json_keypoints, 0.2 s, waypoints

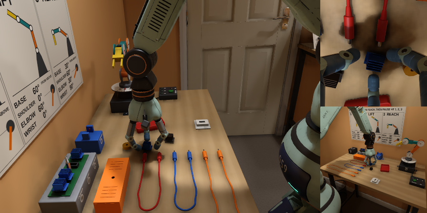R 434 -98 25, 2 -2 -100, 90 -43 3, 42, tips 0 -30 146, 25 14 146, -25 14 146. Base. Camera 371 509 433, 3 -90 -43, -100 0 -6
{"arm": {"points": [432.0, -94.6, 145.1, 406.1, -84.3, 24.3, 462.2, -110.8, 26.0], "thumb": [0.0, -29.6, 146.3], "index": [25.0, 14.4, 146.3], "middle": [-24.9, 14.4, 146.3]}, "base": [0.0, 0.0, 0.000]}

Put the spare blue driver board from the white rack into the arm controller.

{"arm": {"points": [437.6, -89.1, 144.8, 412.5, -78.3, 24.1, 459.8, -116.8, 26.2], "thumb": [0.0, -29.7, 146.3], "index": [25.6, 15.0, 146.5], "middle": [-25.8, 14.5, 146.0]}, "base": [-0.1, 0.5, 0.000]}
